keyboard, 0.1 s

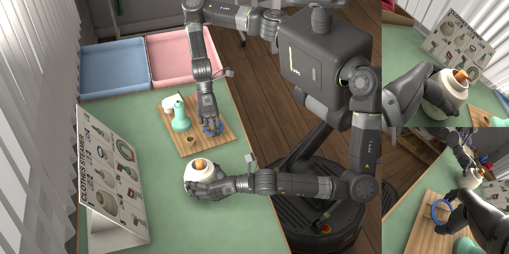R -21 1152 1221, 0 100 0, 13 0 -99, 73, tips 15 2 124, 24 91 125, 7 91 125, -10 40 63, -21 40 57. L -74 1131 961, -66 25 71, 73 1 68, 96, tips 15 19 120, 21 -98 126, 4 -100 126, -12 -102 122, -28 -97 106. Base. Camera 1192, -6 68 73, 100 9 0

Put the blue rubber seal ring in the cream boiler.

R> r6 s1 e1 x3 L> x7
